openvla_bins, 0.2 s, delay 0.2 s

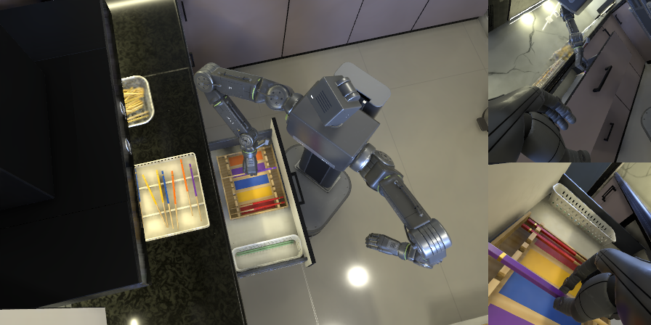R 42 41 1844, 2 32 95, 7 95 -32, 0, tips 16 32 105, 18 47 106, 4 29 64, -7 28 54, -17 30 50. L 512 307 1606, -30 17 94, 85 49 19, 36, tips 13 -15 105, 18 -63 105, 3 -64 106, -10 -64 102, -23 -66 92. Base. Camera 1847, -1 -33 -94

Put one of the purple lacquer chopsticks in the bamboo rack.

128 127 137 128 127 126 0 128 128 128 128 128 128 128 128 128 128 128 128 128 128 128 128 128 128 128 128 128 115 128 128 128 128 128 128 128 128 128 128 128 128 128 128 128 128 128 128
